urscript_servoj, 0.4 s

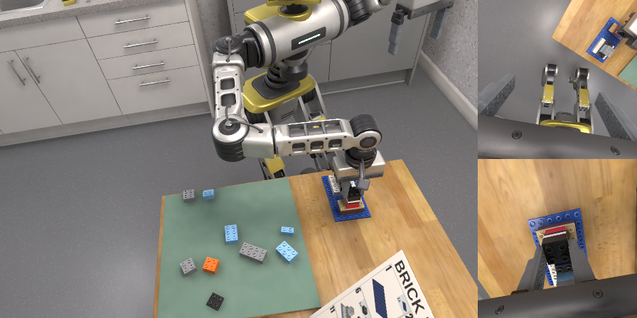R joints 82 32 -86 94 -97 91 86, 466 -117 83, 0 0 -100, -41 -91 0, 30. L joints 131 30 -91 93 -53 106 -117, 369 105 385, 0 0 -100, -9 -100 0, 110. Torso joints 323. Base. Camera 851 -563 823, -65 25 -72, 48 87 -13
servoj([1.4340, 0.5498, -1.4991, 1.6320, -1.6900, 1.5809, 1.5016]) # right
rq_move(185) # right
servoj([2.2816, 0.5222, -1.5895, 1.6225, -0.9211, 1.8533, -2.0450]) # left
rq_move(0) # left
set_torso([0.323])
set_base([0.000, 0.000, 0.0000])

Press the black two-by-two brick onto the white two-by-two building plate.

servoj([1.4384, 0.5525, -1.4954, 1.6367, -1.6849, 1.5848, 1.5023]) # right
rq_move(254) # right
servoj([2.2828, 0.5217, -1.5890, 1.6210, -0.9203, 1.8547, -2.0452]) # left
set_base([0.000, 0.000, -0.0001])
